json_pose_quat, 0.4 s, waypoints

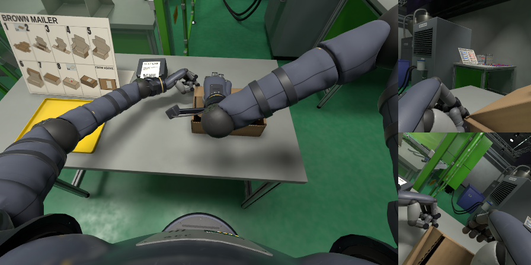R 519 -5 957, 46 1 -89, 89 1 46, 71, tips 15 3 124, 21 89 125, 4 90 125, -12 90 121, -28 91 108. L 647 39 874, -4 -84 -54, -79 36 -50, 0, tips 21 -44 80, 17 -48 125, 6 -44 74, -10 -40 66, -22 -39 60. Camera 118 4 1385, 52 3 -85, 6 -100 0
{"right": {"position": [0.519, -0.005, 0.957], "rotation": [0.166, 0.684, 0.690, 0.171], "gripper": 0.071, "thumb": [0.015, 0.003, 0.124], "index": [0.021, 0.089, 0.125], "middle": [0.004, 0.090, 0.125], "ring": [-0.012, 0.090, 0.121], "little": [-0.028, 0.091, 0.108]}, "left": {"position": [0.647, 0.039, 0.874], "rotation": [0.227, 0.379, -0.793, 0.421], "gripper": 0.000, "thumb": [0.021, -0.044, 0.080], "index": [0.017, -0.048, 0.125], "middle": [0.006, -0.044, 0.074], "ring": [-0.010, -0.040, 0.066], "little": [-0.022, -0.039, 0.060]}}

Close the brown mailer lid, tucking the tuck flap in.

{"right": {"position": [0.522, -0.005, 0.949], "rotation": [0.174, 0.685, 0.685, 0.179], "gripper": 0.056, "thumb": [0.016, 0.008, 0.125], "ring": [-0.013, 0.089, 0.121]}, "left": {"position": [0.646, 0.039, 0.873], "rotation": [0.227, 0.378, -0.793, 0.420], "index": [0.017, -0.048, 0.124], "ring": [-0.010, -0.039, 0.067]}}
